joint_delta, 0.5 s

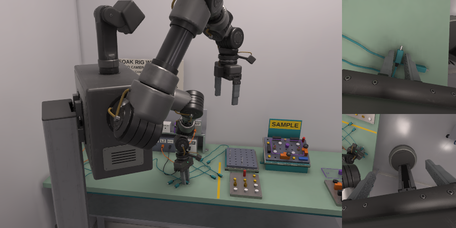R joints 153 -4 -135 101 -28 53 -161, 456 -28 559, 0 0 -100, 0 -100 0, 110. L joints 75 -14 132 88 50 -20 -42, 457 322 16, 8 -12 -99, -83 -55 0, 23. Torso joints 921. Base. Camera -119 -993 883, 33 88 -33, 94 -35 0

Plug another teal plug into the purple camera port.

L500500500499500501501477 B500500500
